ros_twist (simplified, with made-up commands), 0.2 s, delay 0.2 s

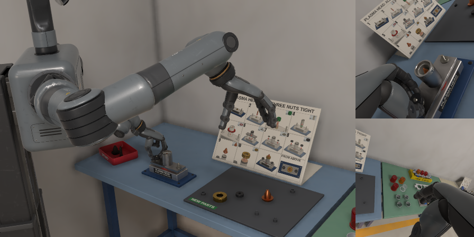R 544 -270 439, 0 0 -100, 100 0 0, 96, tips 17 -13 122, 29 106 123, 6 107 125, -18 107 121. L 363 383 66, -1 0 -100, -97 -24 1, 19, tips 17 -29 124, 25 -64 124, 6 -65 124, -13 -42 57. Camera 231 -1270 853, 13 93 -35, 98 -16 -7

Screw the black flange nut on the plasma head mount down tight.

right_twist: {linear: {x: 0.000, y: 0.000, z: 0.000}, angular: {x: 0.00, y: 0.00, z: 0.00}}
right_gripper: {position: 0.096}
right_thumb: {thumb_x: 0.000, thumb_y: 0.000, thumb_z: 0.000}
right_index: {index_x: 0.000, index_y: 0.000, index_z: 0.000}
right_middle: {middle_x: 0.000, middle_y: 0.000, middle_z: 0.000}
right_ring: {ring_x: 0.000, ring_y: 0.000, ring_z: 0.000}
left_twist: {linear: {x: 0.000, y: 0.000, z: 0.000}, angular: {x: 0.00, y: 0.00, z: 0.00}}
left_gripper: {position: 0.023}
left_thumb: {thumb_x: -0.018, thumb_y: 0.195, thumb_z: 0.086}
left_index: {index_x: 0.010, index_y: -0.102, index_z: 0.035}
left_middle: {middle_x: 0.000, middle_y: -0.097, middle_z: 0.041}
left_ring: {ring_x: 0.000, ring_y: 0.000, ring_z: 0.000}
